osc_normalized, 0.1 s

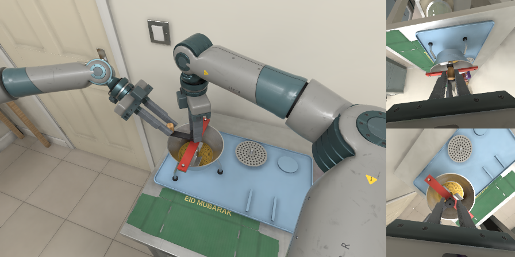R 618 -28 185, 1 0 -100, -82 -57 0, 38. L 617 57 179, -1 -78 -62, 100 -1 0, 26. Base. Camera 223 -172 666, 63 24 -74, 34 -94 -2

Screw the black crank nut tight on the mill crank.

[0.001, -0.003, 0.000, -0.005, 0.009, 0.332, 0.41, 0.000, 0.000, 0.000, 0.000, 0.000, 0.000, 0.59, 0.000, 0.000, 0.000]
